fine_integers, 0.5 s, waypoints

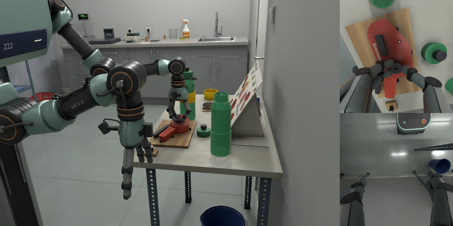R 544 -237 163, 0 0 -100, 0 100 0, 126, tips 0 -75 146, 12 74 147, -12 74 147. L 546 341 72, -1 0 -100, 95 -32 -1, 17, tips 0 19 145, 12 -14 146, -12 -16 146. Base. Camera 755 -786 536, -20 91 -36, 98 20 -5
54442,-23716,16335,-7,-31395,24,12610,0,-7488,14559,1152,7362,14675,-1151,7362,14675,54555,34132,7224,-25485,-18300,110,1692,0,1901,14470,1152,-1433,14624,-1152,-1569,14615,0,0,0

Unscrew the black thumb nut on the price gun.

54432,-23731,16335,-7,-31397,32,12610,0,-7487,14560,1151,7361,14675,-1152,7361,14675,54579,34124,7080,-25486,-18303,109,192,0,596,13948,1151,-390,14229,-1152,-426,14170,1,1,0
